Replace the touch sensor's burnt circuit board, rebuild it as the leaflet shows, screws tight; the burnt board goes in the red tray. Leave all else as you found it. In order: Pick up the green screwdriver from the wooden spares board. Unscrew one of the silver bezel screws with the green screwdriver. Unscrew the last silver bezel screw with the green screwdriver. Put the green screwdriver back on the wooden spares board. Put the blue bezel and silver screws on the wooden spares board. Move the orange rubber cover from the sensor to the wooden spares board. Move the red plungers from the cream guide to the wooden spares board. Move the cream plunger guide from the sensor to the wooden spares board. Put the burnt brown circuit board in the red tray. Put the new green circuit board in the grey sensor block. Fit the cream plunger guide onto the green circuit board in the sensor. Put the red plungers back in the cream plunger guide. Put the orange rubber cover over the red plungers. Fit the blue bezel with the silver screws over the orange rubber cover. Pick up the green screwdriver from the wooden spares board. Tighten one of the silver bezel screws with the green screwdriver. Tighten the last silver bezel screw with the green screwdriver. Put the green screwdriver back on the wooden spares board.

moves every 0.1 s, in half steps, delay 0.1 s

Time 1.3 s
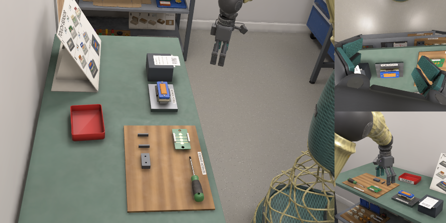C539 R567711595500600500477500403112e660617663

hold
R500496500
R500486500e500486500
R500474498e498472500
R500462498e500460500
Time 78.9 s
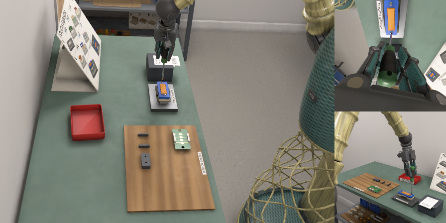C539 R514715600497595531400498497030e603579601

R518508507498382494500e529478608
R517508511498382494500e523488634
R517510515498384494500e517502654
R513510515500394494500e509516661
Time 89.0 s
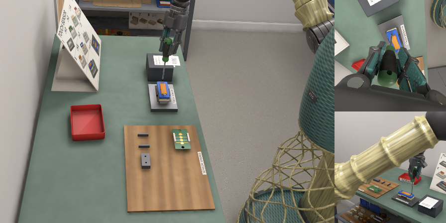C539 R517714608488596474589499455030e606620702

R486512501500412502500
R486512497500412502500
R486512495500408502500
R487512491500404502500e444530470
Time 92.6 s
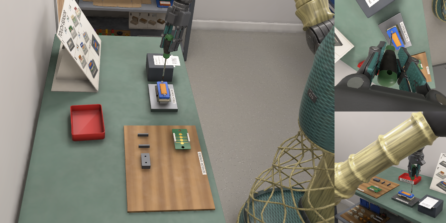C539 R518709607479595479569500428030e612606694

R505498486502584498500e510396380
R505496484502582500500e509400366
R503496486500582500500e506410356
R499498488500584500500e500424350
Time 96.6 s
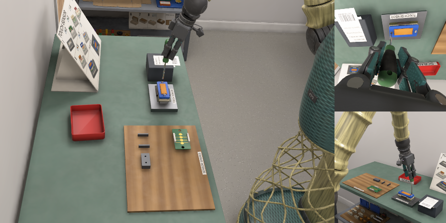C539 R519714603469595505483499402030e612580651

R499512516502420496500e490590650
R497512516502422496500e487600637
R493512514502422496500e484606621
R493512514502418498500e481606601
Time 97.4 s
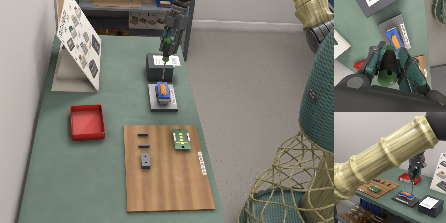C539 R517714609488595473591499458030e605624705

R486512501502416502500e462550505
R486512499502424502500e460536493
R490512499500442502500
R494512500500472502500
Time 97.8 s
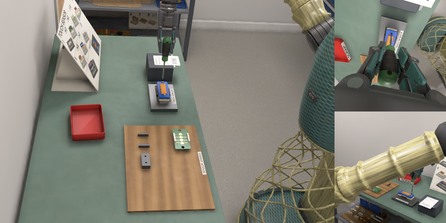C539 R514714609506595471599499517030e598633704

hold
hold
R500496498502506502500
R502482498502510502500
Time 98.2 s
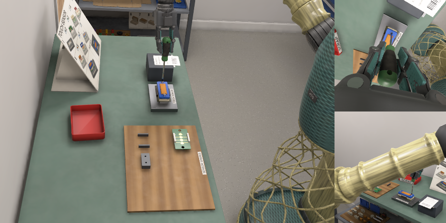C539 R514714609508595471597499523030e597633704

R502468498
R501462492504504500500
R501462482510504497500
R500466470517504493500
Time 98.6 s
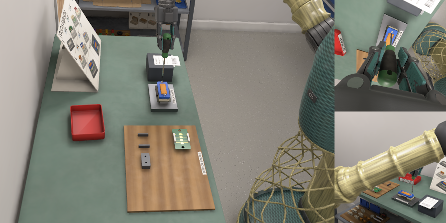C539 R514708609506596472598499519030e599630703

R499478452527508490500
R498492440533510486500e447434390
R497502434537510487500e444442380
R500508440535510488500
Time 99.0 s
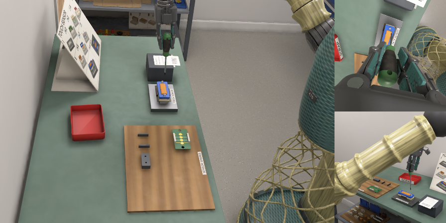C539 R514704598513599493599488511030e588614679

R502512444535512490500
R500514442537512491500
R502516440537510493500
R502520440537508493500
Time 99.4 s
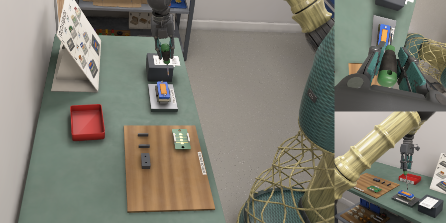C539 R514707585521596518598479497030e579606651

R504524446537510493500e461498371
R504528448538510495500e463506373
R506530448538508497500e469512374
R505532450538508497500
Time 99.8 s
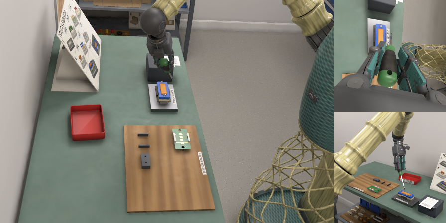C539 R515713573527586543596477484030e571607623

R507534452538508497500
R511536455538506499500
R511536459538506501500
R511538463538506501500
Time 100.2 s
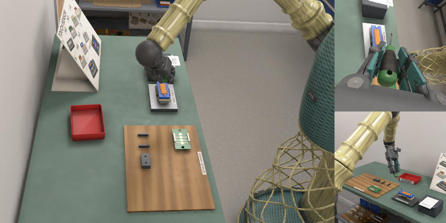C539 R516719564531572562595481474030e568612602

R513540463538504501500e485556397
R514544465538502501500e487562401
R514544471538502501500e490564407
R514540475536502502500
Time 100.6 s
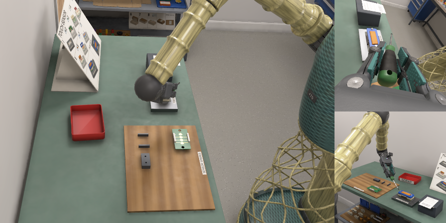C539 R519730555534549580594493466030e565627574

R509530483526502502500
R507518488516500501500
hold
hold
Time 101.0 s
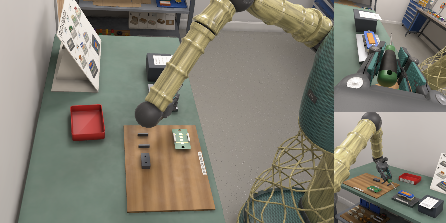C539 R521736552534535587593500464030e565634565

R500498500500500500500
hold
B500500501
B500500508
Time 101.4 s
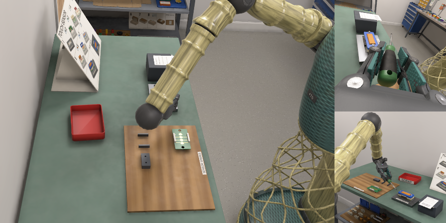C539 R521735552534535587593500464030e565634565

B500500521
R500500496 B500500536
R500500494 B500500549
B500500560
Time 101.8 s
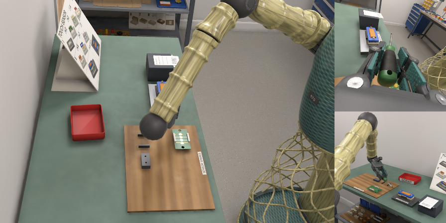C539 R523736537527535590596500472030e565634556

R502498498 B500500567
R502498498 B500500570
B500500570
B500500567
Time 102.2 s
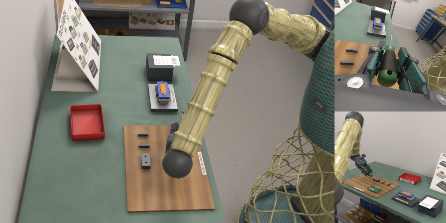C539 R533735497505535594600500495030e571634523

B499500559
B499500549
B500500536
B500500521
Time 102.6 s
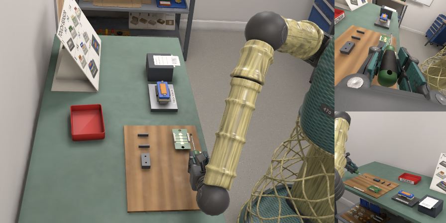C539 R546735472491535593600500510030e579634504

R498500504
hold
R500498504
hold
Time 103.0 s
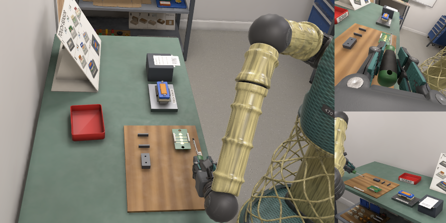C539 R546735471490535593599500511030e579634503

hold
R500510500
R500524500
R500542500
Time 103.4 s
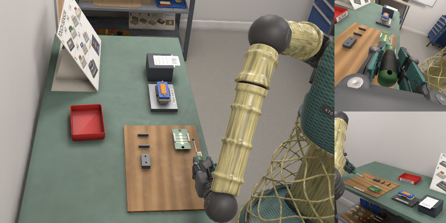C539 R546737471490535593599500511030e579634502

R500556498
R500564498
R500562500e487548485
R500548500e486538493
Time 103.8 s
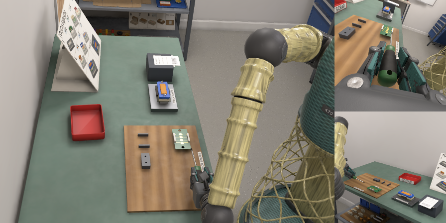C539 R546751471490535593599500511030e577645498

R500536500500500500500
R502524500
R502516498
R500512498
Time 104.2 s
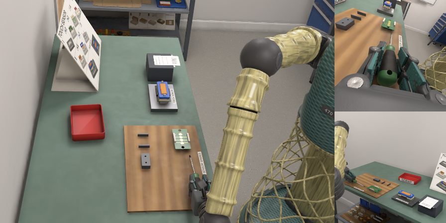C539 R546757471490535593599500511030e576650497

R500508500
hold
R500500500500500500512
hold
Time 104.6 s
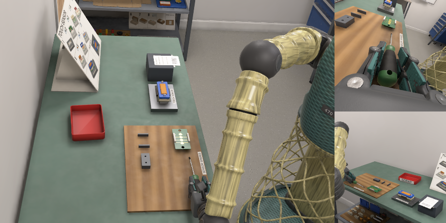C539 R546758471490535593599500511035e576651497

hold
hold
R502498502
R502494502
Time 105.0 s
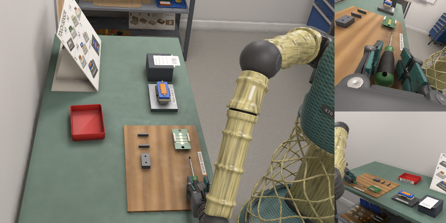C539 R546758471490535593599500511042e576651497

R500486500500500500514
R500468500
R500450502496500500500
R495440510490498495500
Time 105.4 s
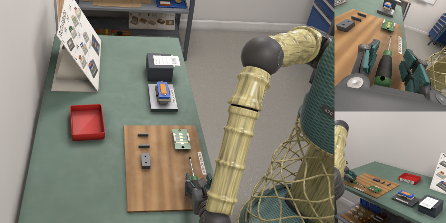C539 R546754471490535593599500511056e576648497

R489444517483498491500e482430551
R480462527473496488500e467428570
R475480536465494484500e458430585
R473490540461490481500e453434599
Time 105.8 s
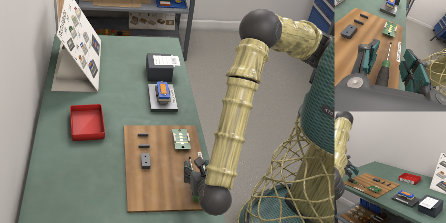C539 R542743477491553584599493515056e571630513

R473494540459490483500e450440609
R473496538459490483500e450448613
R471496538459488485500e452454619
R473494540459486485500e453462627
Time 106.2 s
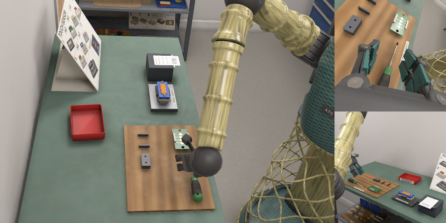C539 R537742484492575566596487526056e563620530

R473494540459486485500e453472635
R473494540457486487500
R473496540457484489500
R473496540459484489500
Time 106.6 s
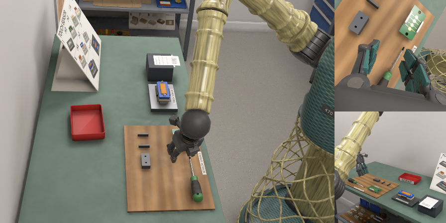C539 R530741494496594535590488543056e550613567

R473494538459484491500
R476494534460484493500e470522644
R480496531466486494500
R484496523476492496500
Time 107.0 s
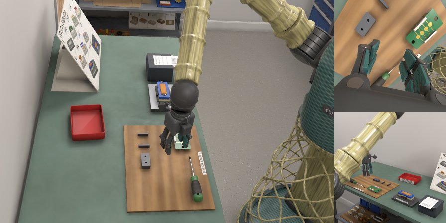C539 R525740501499600509584496554056e545615590

R491498513486496499500
R498498506494498500500
hold
R500500500
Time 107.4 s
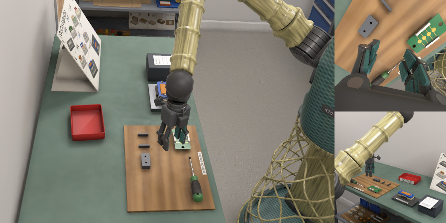C539 R523740503500600500582500557056e543619604

hold
hold
R502498498
R502498496
hold
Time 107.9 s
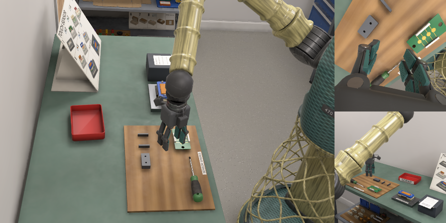C539 R523740503500600500582500557056e543619604

hold
hold
hold
B500500493
B500500479
